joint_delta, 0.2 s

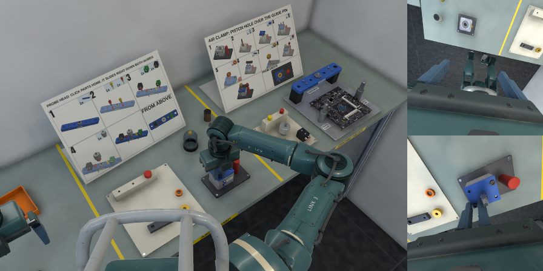R joints 83 75 -88 102 -93 85 -144, 424 -408 933, 0 -1 -100, -15 -99 1, 13. L joints 125 39 -87 108 -56 104 -106, 354 137 1202, 0 0 -100, 0 -100 0, 110. Torso joints 405. Base. Camera -74 -2 1860, 54 -37 -76, -57 -82 0

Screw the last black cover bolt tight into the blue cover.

R500500500500500500500487
